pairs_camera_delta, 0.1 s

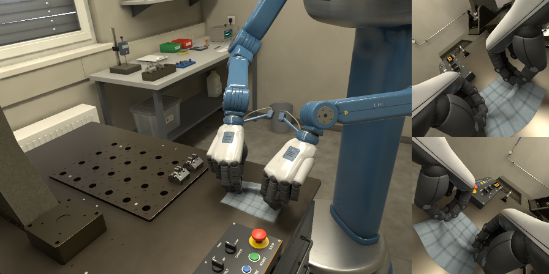R 100 157 1013, 12 90 42, -38 43 -82, 0, tips 24 64 172, 34 81 177, 7 75 175, -14 60 80, -31 59 72. L 212 188 938, 2 87 49, 73 -34 59, 0, tips 24 -67 168, 32 -80 175, 8 -77 172, -14 -57 87, -30 -57 78. Camera 612, -7 -89 -45

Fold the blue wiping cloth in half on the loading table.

R: position x=+2 y=+3 z=+2 rotation rx=+0.6 ry=+0.2 rz=-0.4 thumb thumb_x=+2 thumb_y=+26 thumb_z=-12 index index_x=-3 index_y=-18 index_z=-7 middle middle_x=+0 middle_y=-12 middle_z=-6 ring ring_x=+0 ring_y=+0 ring_z=+0 little little_x=+1 little_y=+0 little_z=+0 | L: position x=+0 y=+3 z=+2 thumb thumb_x=+1 thumb_y=-13 thumb_z=-5 index index_x=-1 index_y=+11 index_z=-3 middle middle_x=+0 middle_y=+8 middle_z=-2 ring ring_x=+0 ring_y=-1 ring_z=-4 little little_x=+0 little_y=-1 little_z=-3
